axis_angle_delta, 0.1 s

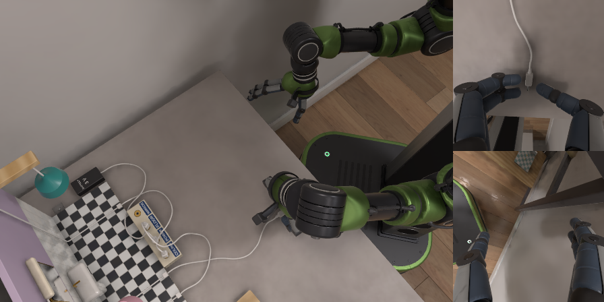R 374 -61 677, 43 18 -88, 90 -14 41, 126, tips 0 -75 146, 12 74 147, -12 74 147. L 316 260 804, -3 1 -100, 70 -71 -3, 21, tips 0 20 130, 12 -18 131, -12 -18 131. Camera 379 499 1684, 9 -37 -92, -98 -20 -2

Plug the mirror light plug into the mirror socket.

right position: 0.0 0.0 0.0
left position: 0.1 0.0 -0.3; rotation: 0.46 0.87 -0.19 0.1; gripper: 2.1; thumb: 0.0 0.0 0.0; index: 0.0 0.0 0.0; middle: 0.0 0.0 0.0
